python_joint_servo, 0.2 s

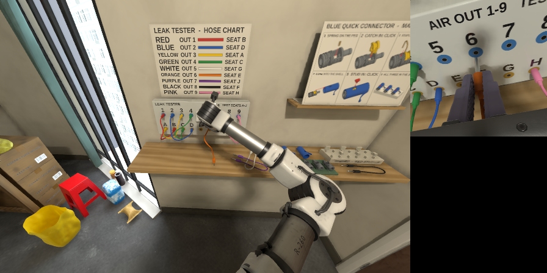R joints 59 91 -67 111 -131 77 56, 869 -62 1074, 86 -9 -50, -10 -99 0, 12. Torso joints 552. Base. Camera 259 -5 1365, 84 -5 -54, -6 -100 0
arm.servo_j([1.033, 1.588, -1.172, 1.939, -2.280, 1.341, 0.980])
arm.gripper.move(0.012)
torso.move(0.552)
base.move(0.000, 0.000, 0.000)

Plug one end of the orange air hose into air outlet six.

arm.servo_j([1.026, 1.590, -1.175, 1.929, -2.285, 1.343, 0.984])
arm.gripper.move(0.000)
